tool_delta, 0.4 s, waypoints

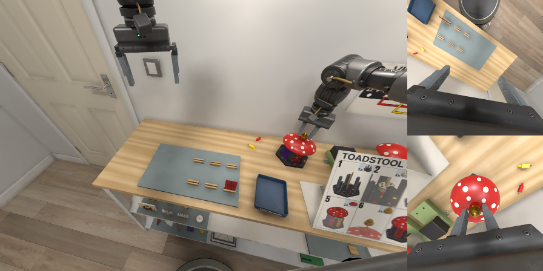R 455 471 491, 0 100 0, -82 0 57, 33. L -135 178 403, 0 100 0, -99 0 -13, 110. Base. Camera 630, 0 70 72, 100 0 0

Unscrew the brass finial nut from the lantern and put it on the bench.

R501499499500500495467 L500500500 B500500500
